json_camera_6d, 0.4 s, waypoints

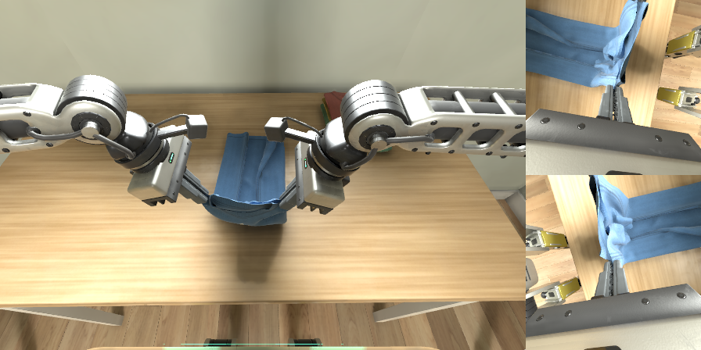R 43 45 428, -37 53 76, 5 -81 58, 3. L -113 35 436, 38 53 76, -4 83 -55, 4. Base. Head 0 54. Camera 1325, 0 -58 -81
{"right": {"position": [0.043, 0.045, 0.428], "rotation": [-0.927, -0.251, -0.279, 0.045, -0.813, 0.581], "gripper": 0.003}, "left": {"position": [-0.113, 0.035, 0.436], "rotation": [0.926, -0.175, -0.335, -0.043, 0.833, -0.552], "gripper": 0.004}, "base": [0.000, 0.000, 0.000], "head": [-0.001, 0.950]}

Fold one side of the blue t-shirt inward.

{"right": {"position": [0.043, -0.013, 0.433], "rotation": [-0.927, -0.256, -0.274, 0.047, -0.803, 0.594], "gripper": 0.002}, "left": {"position": [-0.113, -0.023, 0.441], "rotation": [0.926, -0.180, -0.332, -0.043, 0.824, -0.565], "gripper": 0.003}, "base": [-0.001, 0.000, 0.000], "head": [-0.003, 0.937]}
